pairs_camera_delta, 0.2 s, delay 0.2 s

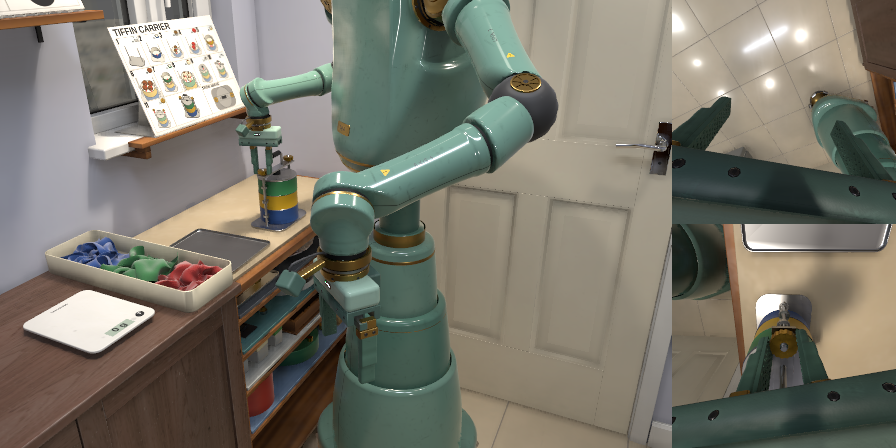R -206 -154 1663, 3 92 40, -98 -6 20, 27. L 15 171 812, 3 92 40, -41 -35 84, 110. Base. Camera 1489, -3 -92 -40

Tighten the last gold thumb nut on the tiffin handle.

R: position x=+1 y=+0 z=+0 rotation rx=+1.5 ry=+48.7 rz=+21.1 grip=-5 | L: position x=+1 y=+0 z=+0 rotation rx=+0.0 ry=-0.1 rz=+0.1 | base forward=+0 left=+0 turn_left=+0.0
